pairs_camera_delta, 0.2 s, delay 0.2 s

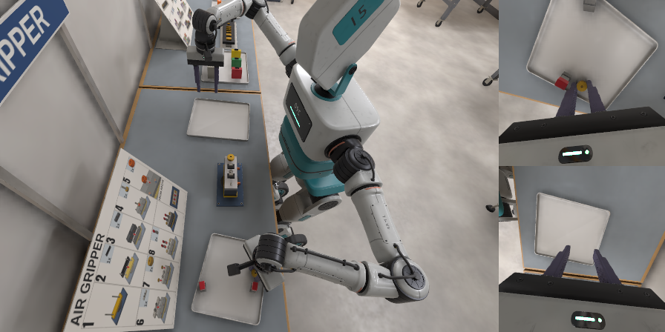R -171 -317 974, -10 55 83, -99 -1 -12, 58. L 20 330 738, -11 55 83, -48 -76 44, 25. Base. Camera 1676, 10 -55 -83

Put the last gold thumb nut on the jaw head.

R: position x=+0 y=+0 z=+0 | L: position x=-3 y=-26 z=-9 rotation rx=+0.5 ry=-2.8 rz=-4.1 grip=-25 | base forward=+0 left=+0 turn_left=+0.0
